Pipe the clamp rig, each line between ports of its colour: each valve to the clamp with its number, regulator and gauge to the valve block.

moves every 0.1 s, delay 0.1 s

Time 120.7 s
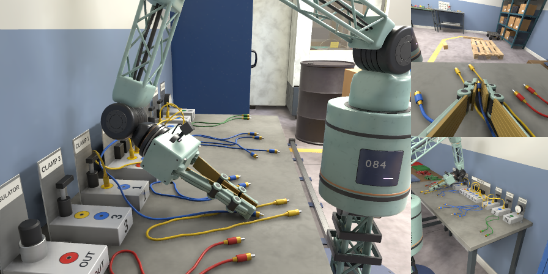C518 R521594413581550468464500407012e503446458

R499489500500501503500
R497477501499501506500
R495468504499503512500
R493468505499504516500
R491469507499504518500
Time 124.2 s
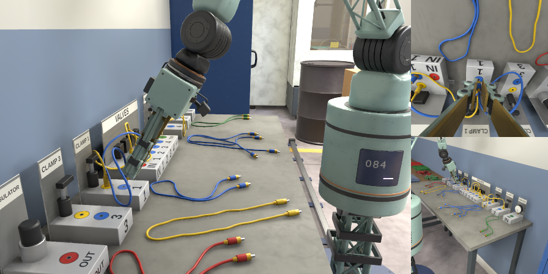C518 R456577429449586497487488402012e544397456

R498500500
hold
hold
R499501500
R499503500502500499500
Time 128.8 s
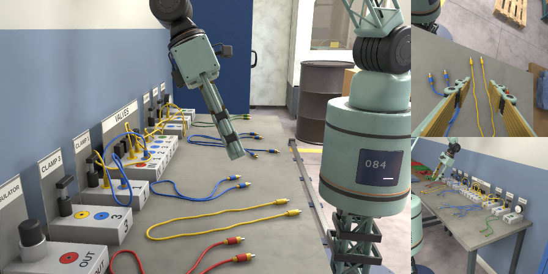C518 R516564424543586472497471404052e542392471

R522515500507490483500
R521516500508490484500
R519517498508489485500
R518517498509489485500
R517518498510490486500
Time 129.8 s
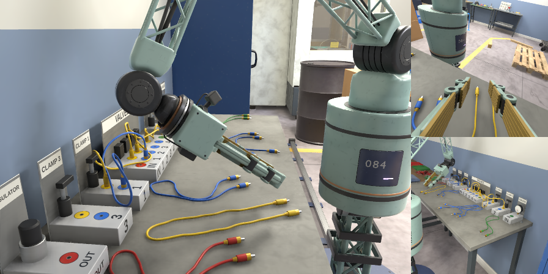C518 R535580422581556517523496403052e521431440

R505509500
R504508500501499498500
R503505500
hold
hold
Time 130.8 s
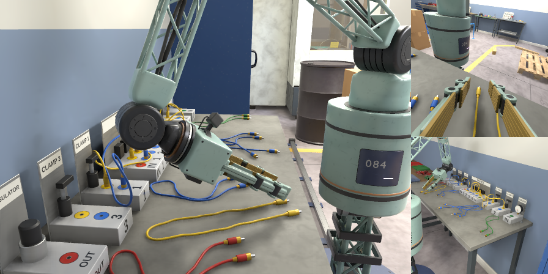C518 R538588423584550523527500404050e517442434

R499513501
R500508500
hold
R500501500
R499500500500501501474
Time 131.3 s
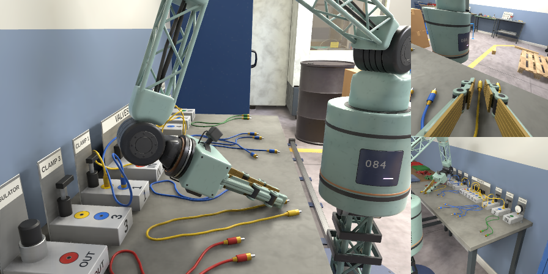C518 R538594423584549523526500403026e515447433

hold
R500500500500500500500
hold
hold
hold
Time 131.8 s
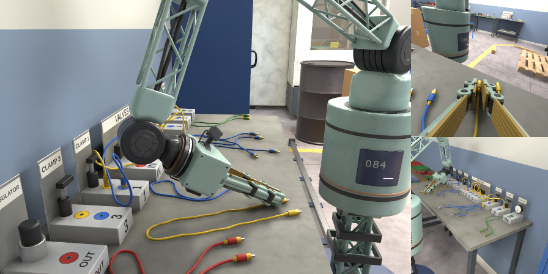C518 R538594423584550522526500403012e515447433

hold
hold
R498489503498501502500
R496477507497502505500
R491469513495504511500
R486468517494506515500
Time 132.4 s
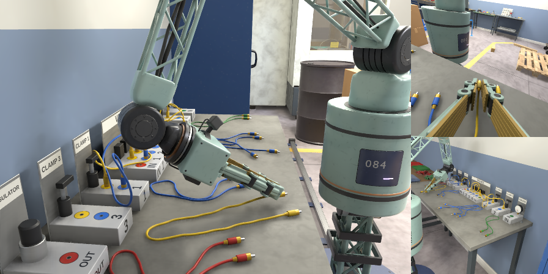C518 R537588425582554519524498403011e516441436

R482469522494506516500
R481472523494507517500
R479476524494507517500
R477479526495506517500
R476482527496506518500
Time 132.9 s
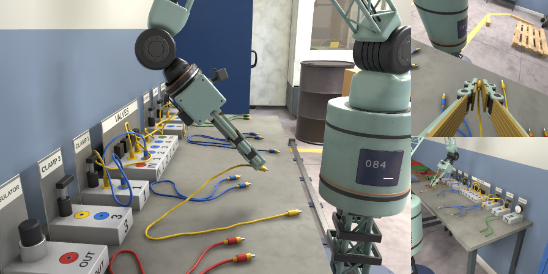C518 R527574436564577501512492401011e529410458

R476484527497506518500
R476484527498506519500
R476484527498506519500
R476485527498506519500
R476487528499506519500
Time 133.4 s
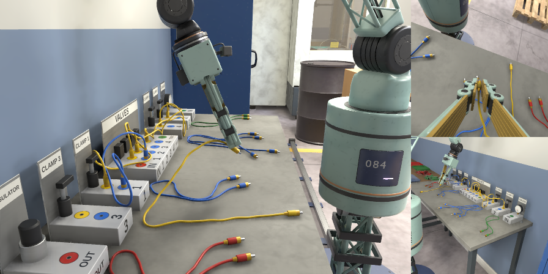C518 R515566451536592489503487401011e544389478

R475488528500506520500
R475488528501506520500
R474490529502506520500
R472493530502506520500
R471496531503506520500
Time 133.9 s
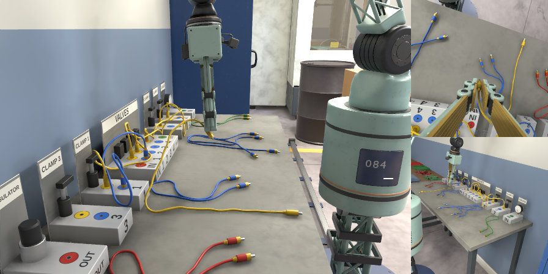C518 R501560466503599485497485401012e559376491

R470499533504505519500
R467503536505506519500
R465507539506506519500
R465514539507506519500
R467522539507505517500
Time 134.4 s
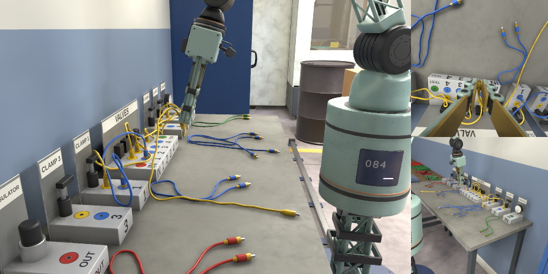C518 R484559484470595492491488401012e563373498

R466532539508503516500
R462531530508503514500
R460527519506503511500
R459523512504502506500
R465515507502501503500
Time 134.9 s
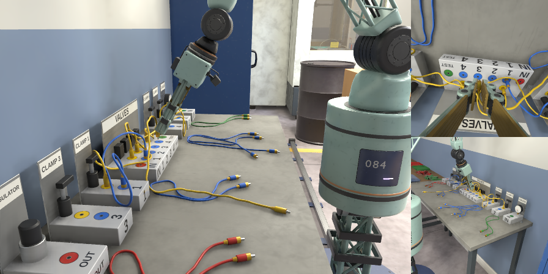C518 R465573499450587502488496401012e544385500

R472509504
R481505502
R488504500
hold
hold
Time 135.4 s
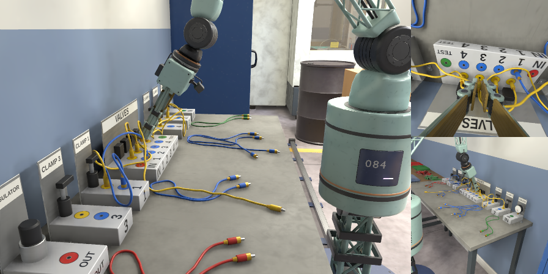C518 R454576501449586504487497401012e536392501

hold
hold
hold
R500502501
R500504501
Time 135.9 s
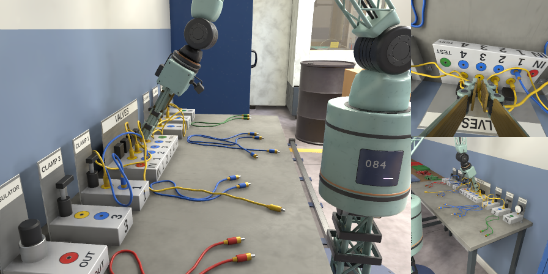C518 R454576501448586504487497401012e535392501

R500505501
R500505501
R500506501
R500507500
R501508500
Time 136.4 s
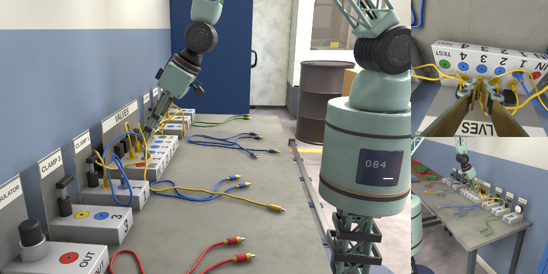C518 R454579501448585504487497401012e533394501

R501508500
R501509501
R500509500
R500508500
R501506500
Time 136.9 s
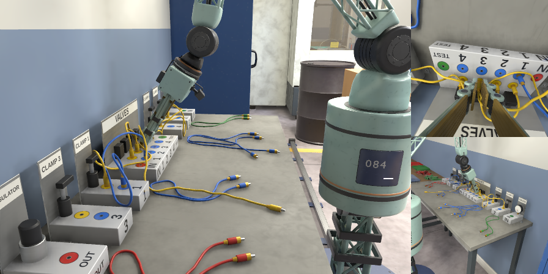C518 R454581501447585504487497401012e531396500

hold
hold
R501505501500500498515
R501504501500500498512
hold
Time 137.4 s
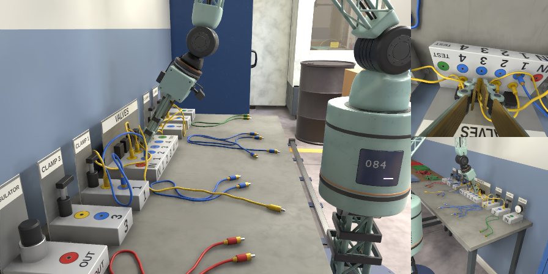C518 R454581501447585504488497401015e531396500

hold
hold
hold
hold
hold
R507490499
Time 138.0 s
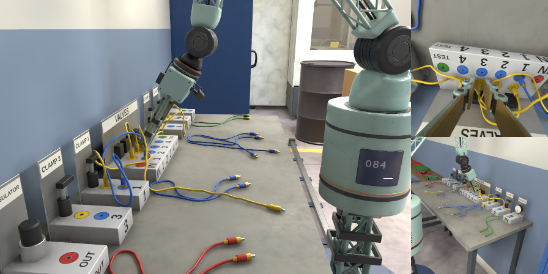C518 R454582502449586504487497401024e531396501

R514479499
R525466498499501499500
R531461497497502497500
R539461495495504494500
R543465493493506491500
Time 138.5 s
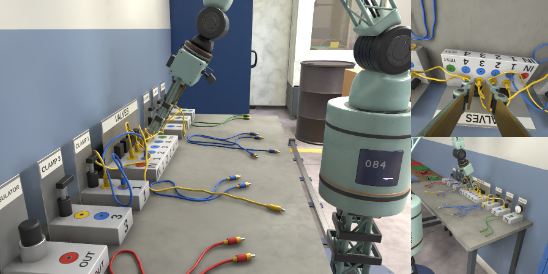C518 R465567500450587503485494401024e544385501

R546475487492506488500
R547482480491506486500
R544490471490504485500
R539496464490503483500
R534499457490502482500
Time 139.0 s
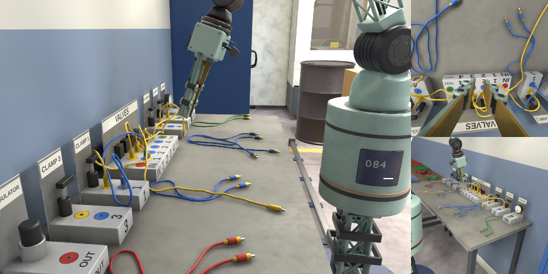C518 R488557490467594493474484405024e567371502

R531501454489501481500
R528502453489501481500
R525503454489501481500
R523505456489500481500
R521506458489500481528
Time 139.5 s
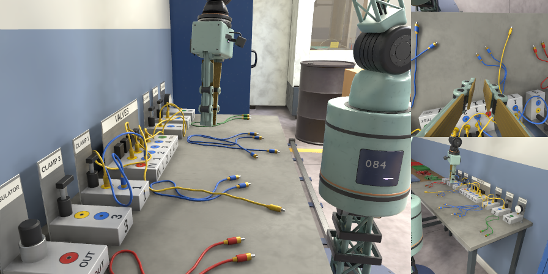C518 R502558470493598481465480408024e566372496

R519508458489500480500
R519508459490501480500
R519511460490501480500
R521513461491500480500
R520515463491500480500
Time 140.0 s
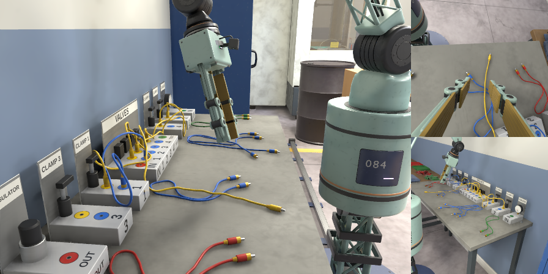C518 R514562446527591467457480412052e551382489

R520515465492500480500
R520515467492501481500
R519516469493501481500
R520519471494501480500
R519523474494501480500
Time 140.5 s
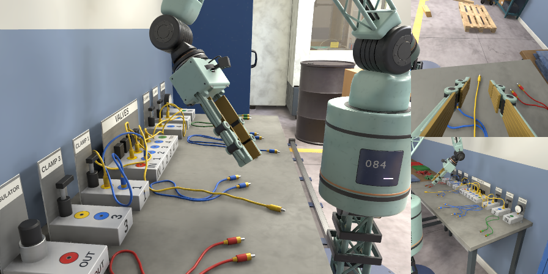C518 R524570429554574459451488414052e531399479

R517525480495502481500
R514523486496502483500
R511520491497502486500
R509516494498502490500
R507513498499502494500
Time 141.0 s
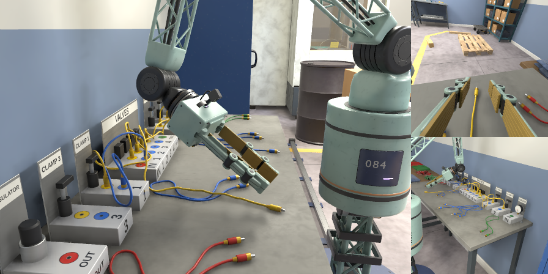C518 R532581421572553455448498415052e512423471

R504510499499501497500
R502506500
hold
hold
hold
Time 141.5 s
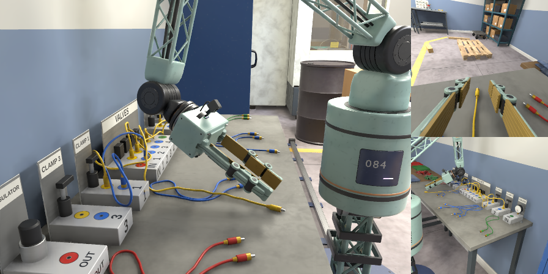C518 R533585420574549454447500415052e508430470

R501509499500500500473
R502517498500499500500
R502521498
R502518500
R501512500
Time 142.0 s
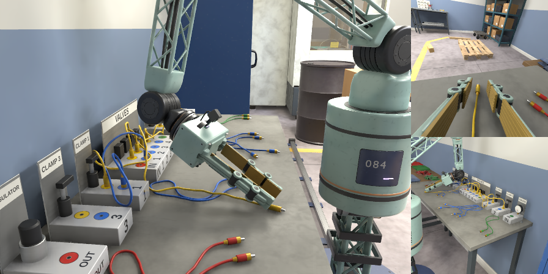C518 R534591419575549455448500414035e505435468

R501508500
hold
hold
hold
R500500500500500500475
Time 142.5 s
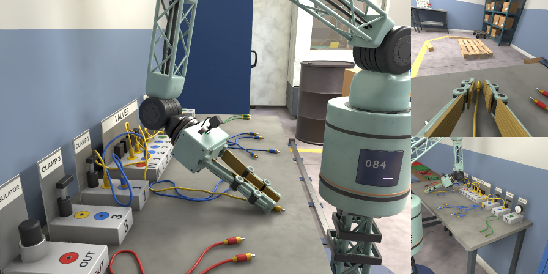C518 R534594420574549455448500415025e504438468

hold
hold
hold
hold
hold
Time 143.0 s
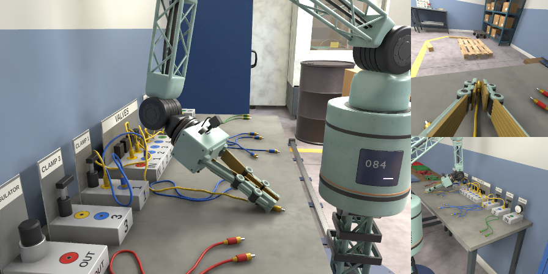C518 R534594420574549455448500415012e504438468

hold
hold
R498488500501499503500
R494476499502499505500
R486465497504498511500
R476463494505497515500
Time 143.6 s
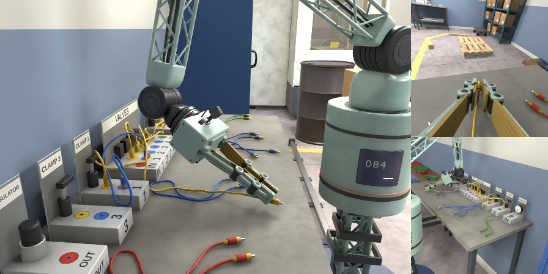C518 R533588419572554456448498414012e507432468

R470464493506496517500
R466469491507496518500
R466474490506496518500
R467477489506496519500
R467480489506497519500
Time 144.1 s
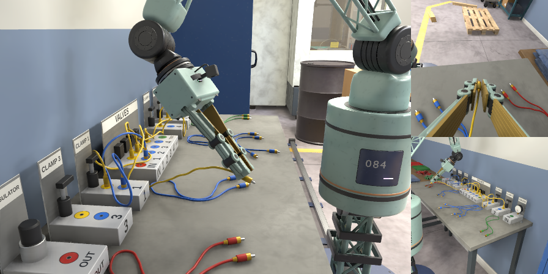C518 R516571415554577467455493411012e528407467

R466482489507497520500
R465485489507497520500
R466488489506496520500
R467490488506496520500
R466492487506497520500
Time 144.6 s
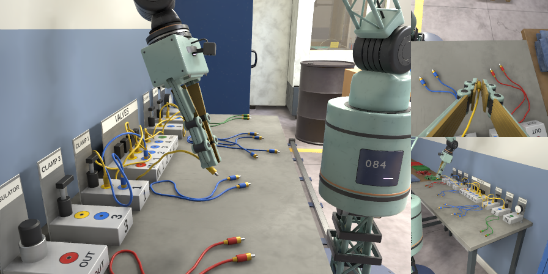C518 R499563410528593478464489407012e543394463

R465493487507497520500
R463495488507497521500
R464497489506497521500
R466500489506497521500
R469504489506497520500
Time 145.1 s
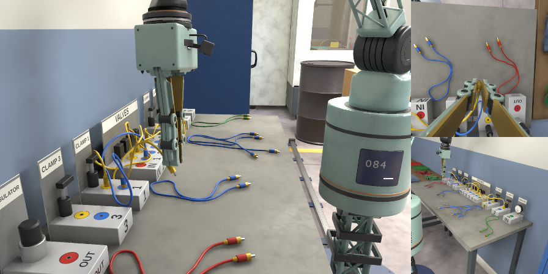C518 R481559404498599489473489404012e552390457

R471507488506497519500
R473510489506497518500
R477512491505497516500
R480513493504498514500
R481514494503498513500
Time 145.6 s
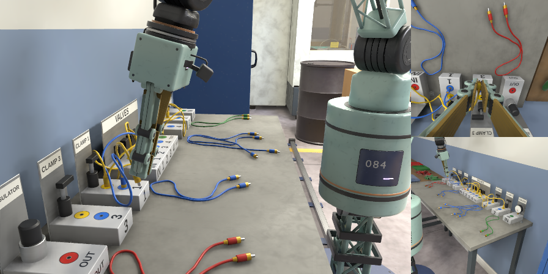C518 R467563399471596498481492402012e554393448

R482514495504498512500
R482514496504498512500
R482514497504498511500
R480515497503498511500
R472516500502499508500
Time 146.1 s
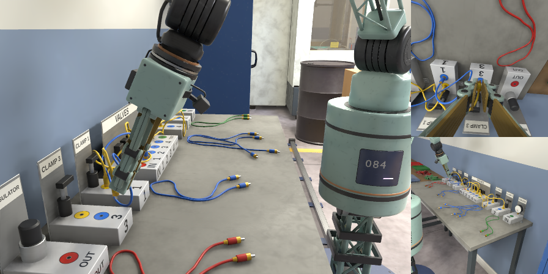C518 R457570397454589502486495401012e552399440

R466517503501499505500
R466515505
R473510504
R482505502
R488503501
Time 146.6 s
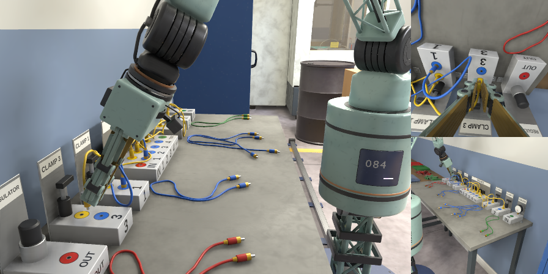C518 R443577399450586503487496401012e543408438

R494500500
R498499500500500501500
hold
hold
hold
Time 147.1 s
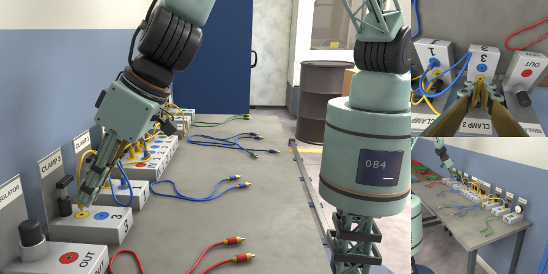C518 R441577399449586503487495401012e541410438

R499502499501500500500
R498504498
R497506498501500500500
R498506499501500500500
R499506500
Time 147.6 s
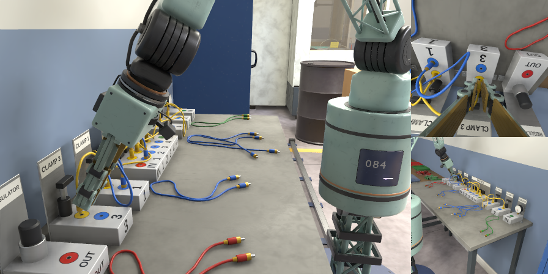C518 R440579398449586504487497401012e540411437

R500506500
R499508500
R499510500
R500513500
R500513500
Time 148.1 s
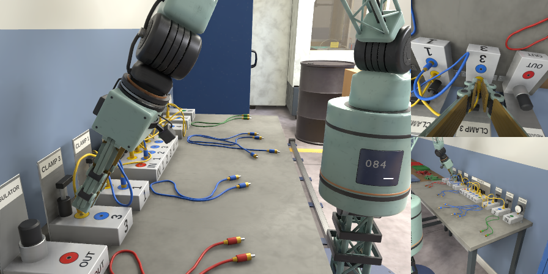C518 R439580398448585504487497401012e540412436

R501510500
hold
hold
hold
R501506500499500498514
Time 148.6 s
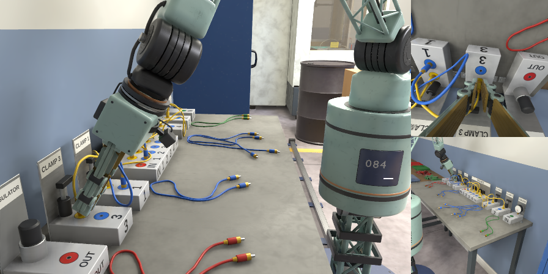C518 R439581398448585504487497401012e539414435

R501505500499500498512
hold
R500503500
hold
hold
